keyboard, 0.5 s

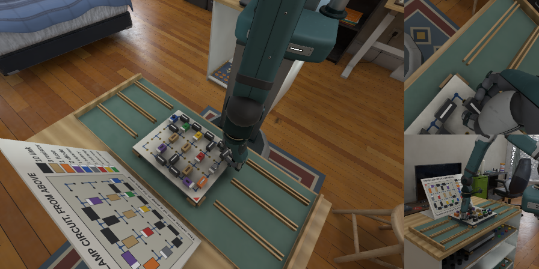R 88 526 301, -45 80 40, 60 60 -52, 11, tips 18 52 119, 23 77 98, 5 79 104. Base. Camera 599, 4 83 56, 100 -5 0

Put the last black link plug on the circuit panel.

> d1 f2 s1 q5 x11
